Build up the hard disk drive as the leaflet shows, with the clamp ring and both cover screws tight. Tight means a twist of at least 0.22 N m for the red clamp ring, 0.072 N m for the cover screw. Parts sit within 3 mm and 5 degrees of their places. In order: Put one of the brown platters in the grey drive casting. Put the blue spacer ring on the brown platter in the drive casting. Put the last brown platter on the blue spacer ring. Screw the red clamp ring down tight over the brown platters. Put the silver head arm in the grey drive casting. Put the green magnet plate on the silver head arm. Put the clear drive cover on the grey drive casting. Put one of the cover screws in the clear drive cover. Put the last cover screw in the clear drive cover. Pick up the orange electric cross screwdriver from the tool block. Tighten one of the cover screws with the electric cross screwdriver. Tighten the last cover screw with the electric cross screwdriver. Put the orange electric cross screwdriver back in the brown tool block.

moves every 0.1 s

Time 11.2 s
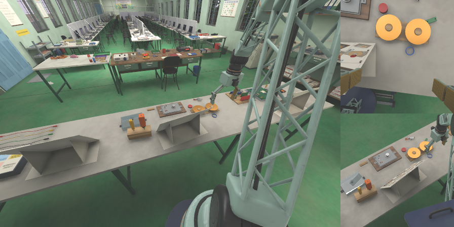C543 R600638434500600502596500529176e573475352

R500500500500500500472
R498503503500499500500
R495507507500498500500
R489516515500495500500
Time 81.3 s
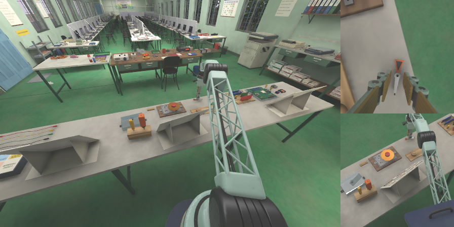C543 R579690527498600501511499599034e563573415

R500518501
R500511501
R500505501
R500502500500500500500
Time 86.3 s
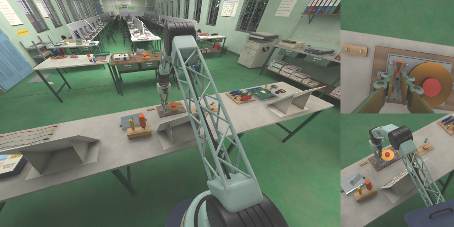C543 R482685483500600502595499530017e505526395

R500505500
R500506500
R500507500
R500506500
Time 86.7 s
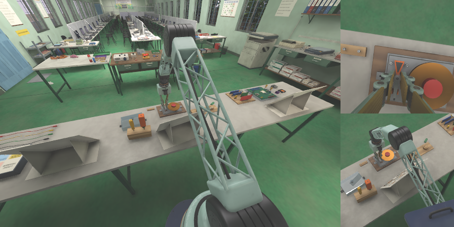C543 R482687483500600502595499530017e505527396

R500507500
R500508501
R500508501
hold
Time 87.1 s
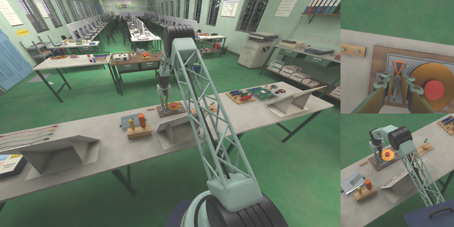C543 R482688483500600502595499530017e505528397

hold
R500503500501500500514
R500502500501500500509
R500501500500500500500
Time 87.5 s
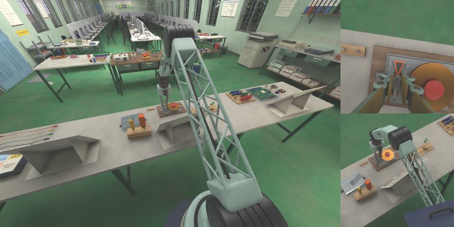C543 R482688483500600503595499530022e505528396

R500498500
R500491501
R501481501
R506468502500502500500
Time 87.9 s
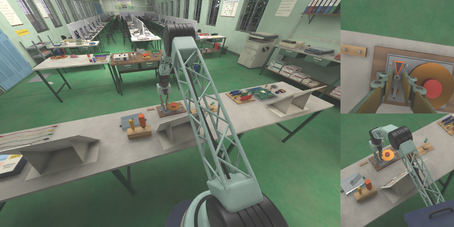C543 R482685483500600503595499530026e505526395

R514461503500505500500
R530467506500508500500
R545481507499510500500
R556497509499511500500
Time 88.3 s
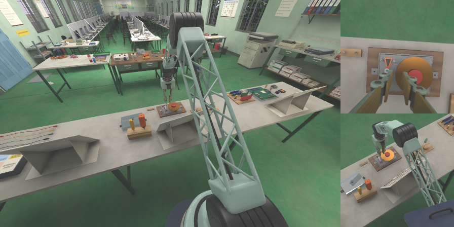C543 R494672485500600503598499520026e513518392

R559505510499512500500
R559508510500513500500
R559508511500514500500
R558505511500515499500
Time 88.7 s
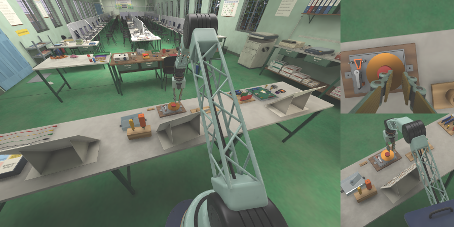C543 R518674489500600502600500501026e528520396

R557504512500515499500
R556504511500515499500
R558505508501516499500
R558507510501516499500
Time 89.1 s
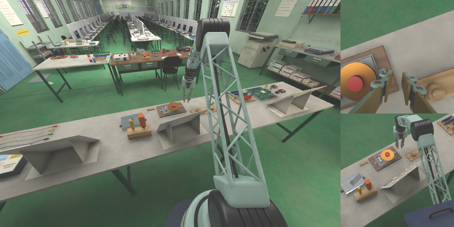C543 R542676493500600502598500479026e543523398

R558507511501515499500
R558508512500515499500
R559508511500515498500
R558506511501515498500
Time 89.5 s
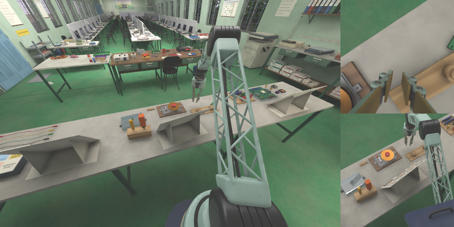C543 R566679498500600501591500458026e557530401

R557505511501515499500
R557505510501514499500
R558507511501513499500
R557507510501512499500
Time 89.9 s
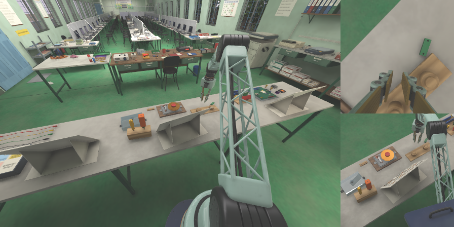C543 R590681502501600501580500440026e571538403

R556508510501511499500
R549510509501509498500
R540510507501507498500
R524511505
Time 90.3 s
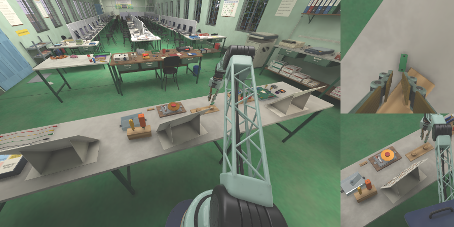C543 R611685505501600500571500429026e583550404

R512511502501502499500
R502508501
hold
hold
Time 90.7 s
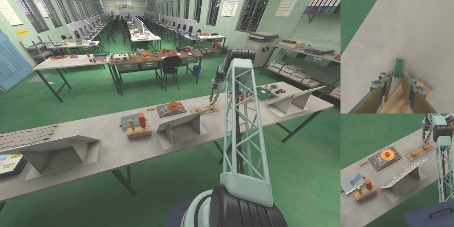C543 R614688506501600501570500428026e585553405

hold
hold
R504499504500500500512
R509499508
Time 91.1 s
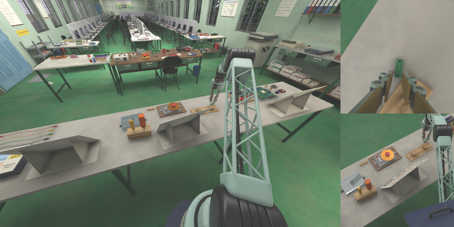C543 R615688507502600501570500428027e585553405

R516501514500499500500
R519505516
R515513513
R508519507
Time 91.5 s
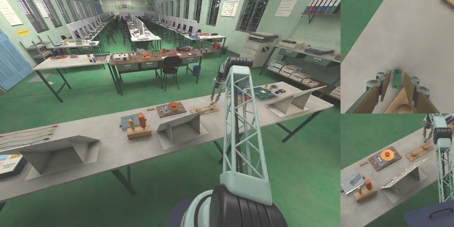C543 R621690512501600500570499429038e589565407

R503518503
R501512501
R500505500
hold
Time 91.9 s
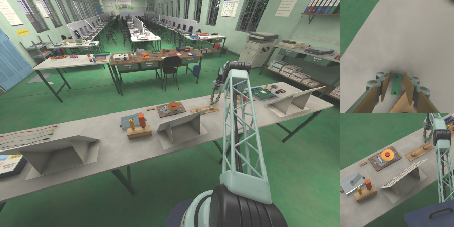C543 R622695513502600501570499429038e589569408

hold
hold
hold
hold
R500500500500500500462
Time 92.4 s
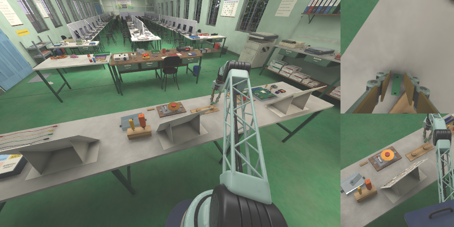C543 R622695513502600501570500429038e589569408

hold
hold
hold
hold
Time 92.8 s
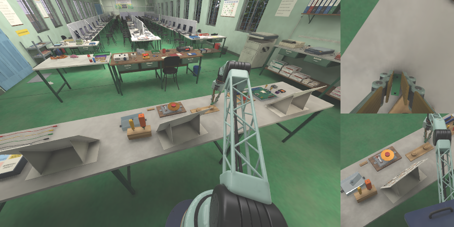C543 R622695513502600501570499429022e589569408

hold
R500495501500499500500
R499487501500497500500
R489477499500492500500
R474470495500486500500
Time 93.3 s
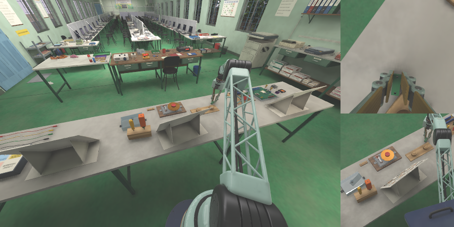C543 R620690513501600502574500433022e588564407

R458472492500481499500
R448481490499478499500
R443491490498475500500
R442495490498473501500
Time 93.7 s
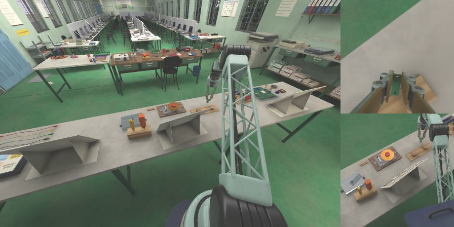C543 R600682509503600503591499459022e576547405

R442494490498472501500
R442495491499471501500
R442495491499469501500
R443494490499468501500
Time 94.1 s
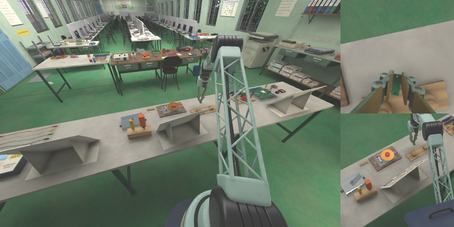C543 R576680505501600504600499501022e562537404

R442493489499468501500
R441495490498467501500
R441496491498467501500
R441496491499467501500
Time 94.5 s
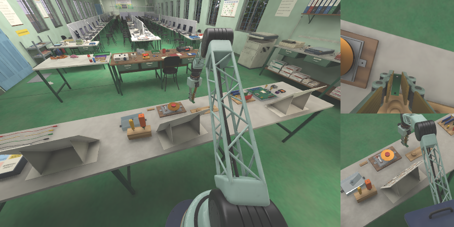C543 R552678501500600503588499547022e547531402

R441495490499467501500
R441494491500467501500
R441494491499467501500
R442495490499468501500
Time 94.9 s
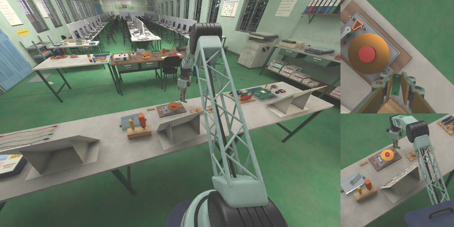C543 R528676497499600502556498583022e533526400

R443495490499469501500
R442495490499470501500
R441495490499471501500
R441496490500472501500
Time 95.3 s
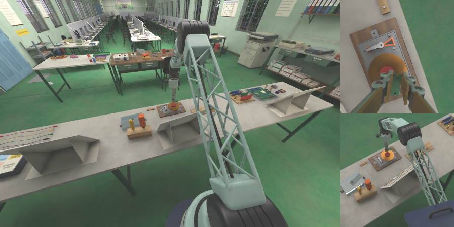C543 R504674493498600501514499599022e518525397

R443498490500475501500
R445501490500477501500
R453508492499480501500
R465517494500484501500
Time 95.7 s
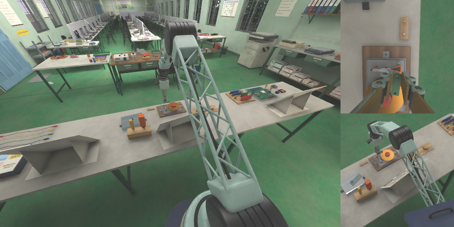C543 R482675490499600500480500598022e505526395

R479521497500490502500
R492519498500495502500
R499510500
R501504500
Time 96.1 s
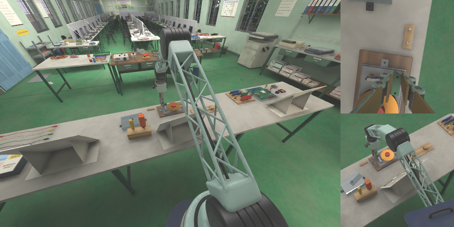C543 R476682489497600499470500595022e501531397

hold
hold
hold
R500501500
R500502500
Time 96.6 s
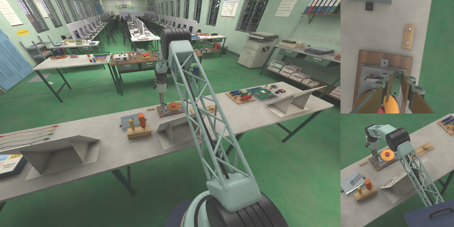C543 R476682489497600500470500595022e502531397

R500503501
R500504501
R500505500
R500505500
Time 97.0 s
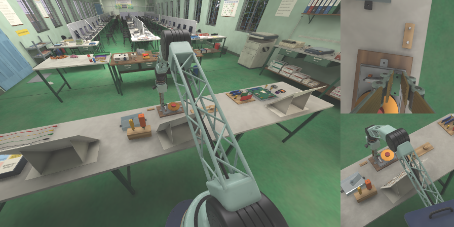C543 R476684489497600499470500595022e502532398

R500504500
R500504500
R500503500
R500502500
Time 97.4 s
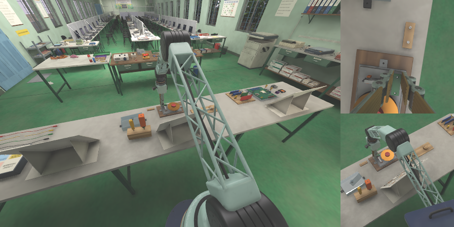C543 R476686489497600500470500595022e501533398

hold
hold
R500500500
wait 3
R500500500500500500515
R500500500500500500506
R500501501
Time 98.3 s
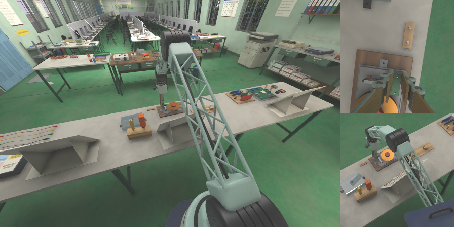C543 R476686489497600500470500596025e501533398

hold
hold
R500499500
R500496500
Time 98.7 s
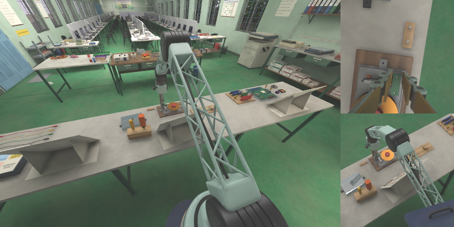C543 R476686489497600500470500596028e501533398

R500489500
R500484499
R500483499
R500488499
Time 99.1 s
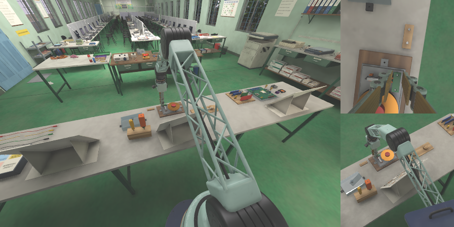C543 R476680489497600500470499596028e502529396

R500493500
hold
hold
hold
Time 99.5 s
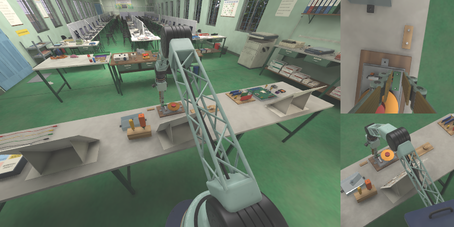C543 R476679489497600500470499596028e502529396

R493499495500500499540
R485499489500500499540
R472498479500500500540
R464497471500499500540
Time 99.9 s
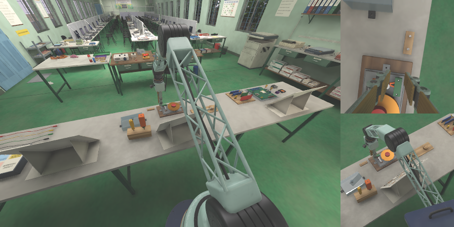C543 R470678485497600500470500596047e498526393

R458496465500499500540
R456496464500499500540
R455497464499499500540
R455497464499498500540
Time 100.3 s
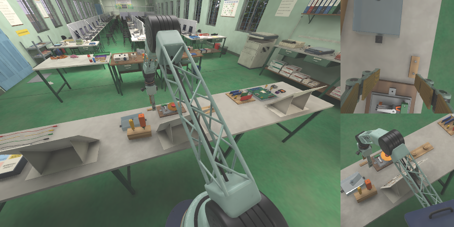C543 R452677470498600501469499595104e487519385

R455496465499498500540
R455496464499499500540
R454496466499499501529
R454496465
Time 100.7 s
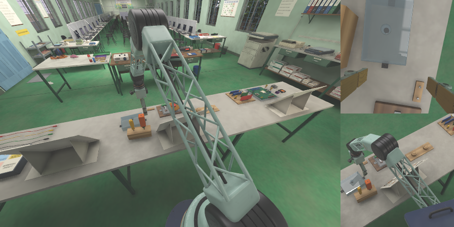C543 R433675456498600501467499594161e475515377

R455495465499499501500
R457498464498499500500
R463500466
R470503472499499501500
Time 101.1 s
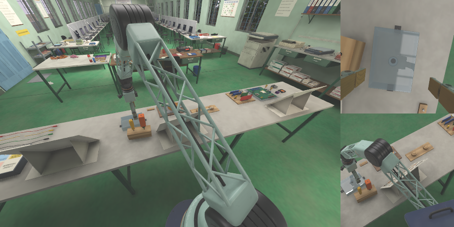C543 R415674441499600500466499594162e464513368

R482507482499499501500
R492509491
R498508497
hold
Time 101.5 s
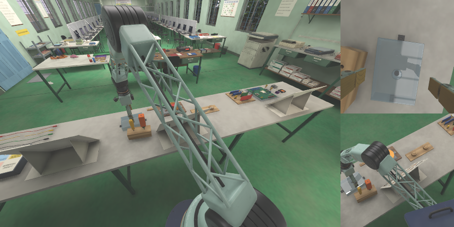C543 R410677436498600500465499594162e460514366

hold
R500500501
hold
hold
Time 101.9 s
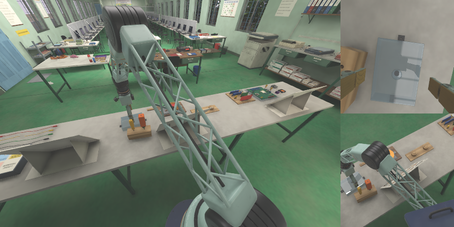C543 R410677436498600500465500594162e460514367

R499505499
R498512499
R498522499
R499528499
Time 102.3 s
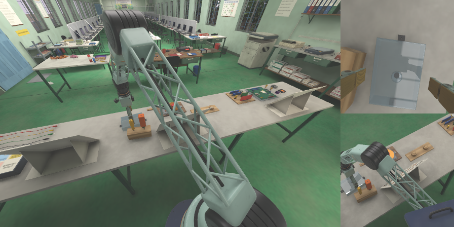C543 R409682436498600499465500594162e459517368

R500528499
R500525500
R500516501
R500511500
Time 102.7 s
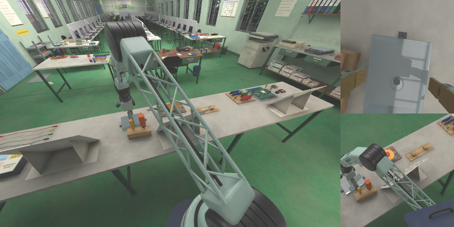C543 R409692436498600499465500594162e457524371

hold
hold
hold
hold
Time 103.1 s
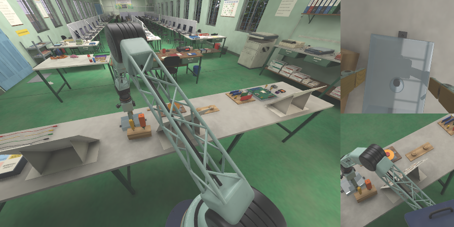C543 R409693436498600500465500594162e456524371

R500500500500500500460
R500500500500500500460
R500500500500500500460
R500500500500500500460
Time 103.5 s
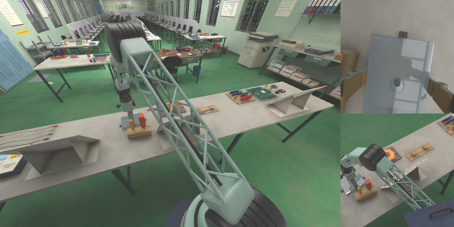C543 R409693436498600500465500594144e456524371

R500501500500500500460
R500501500500500500490
R500499500500500500490
R501493500500500500490
R503485502
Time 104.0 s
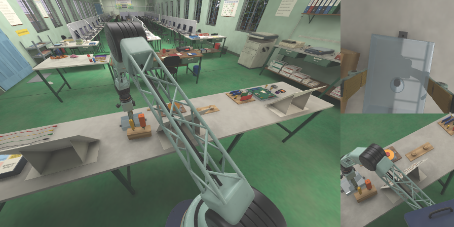C543 R409692436498600500465500594143e457524371

R515476508
R528473515
R540478522
R546485526499501500500
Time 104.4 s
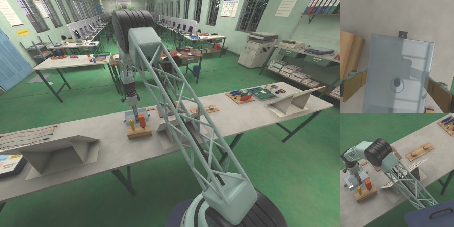C543 R422682443497600500465499594143e465516372

R547492527
R548491526500501499500
R548492526501501499500
R549494525
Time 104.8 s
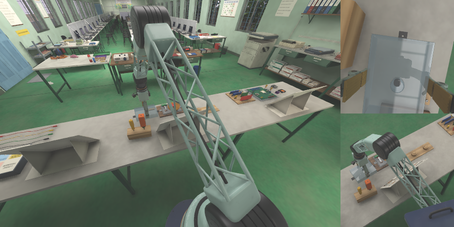C543 R442679453497600499467500594143e478514378

R549494526500501499500
R548492527500502499500
R547490527
R547490526501501499500
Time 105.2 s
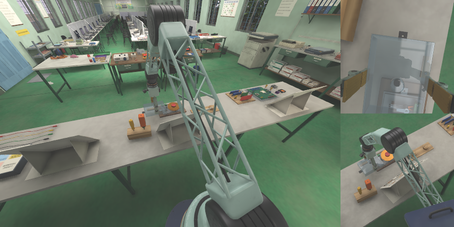C543 R462676464496600499468500595143e492513383

R548490526501501499500
R548492526
R547491526
R546492526501501499500
